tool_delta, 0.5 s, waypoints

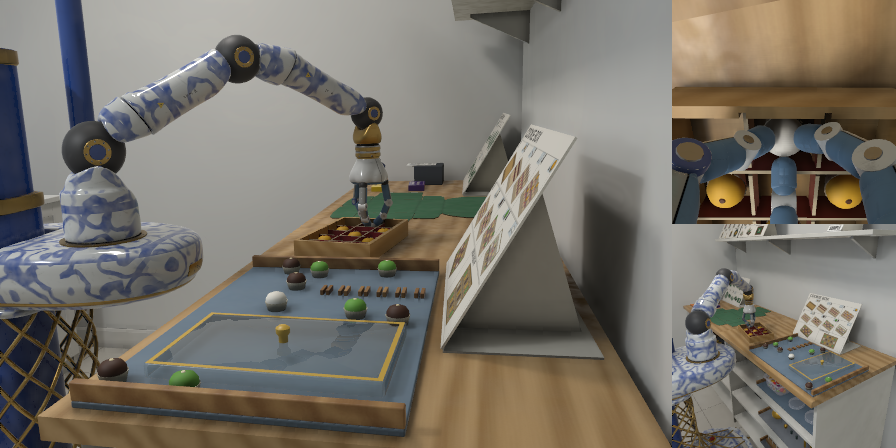R 72 266 1404, 0 100 0, 61 0 -79, 16, tips 0 -16 146, 14 8 147, -14 8 147. Base. Camera 307, -1 19 98, 100 4 0

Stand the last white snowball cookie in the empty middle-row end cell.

R500500475500500500499t500500500i498499499m500500500 B500500500
